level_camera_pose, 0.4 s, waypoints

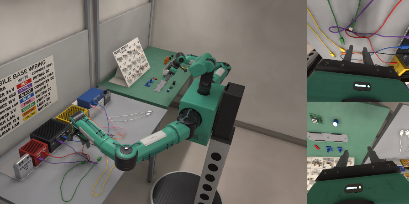R 202 1004 1978, -41 91 3, -7 0 -100, 60. L -296 1081 1199, 12 98 16, -78 0 62, 31. Base. Camera 1178, 5 53 85, 100 -9 0
R550751745459591503493500400060 L426770550512598516422500562031 B500500500

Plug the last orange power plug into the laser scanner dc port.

R551751744459591503492500400060 L441770557516599506465500594036
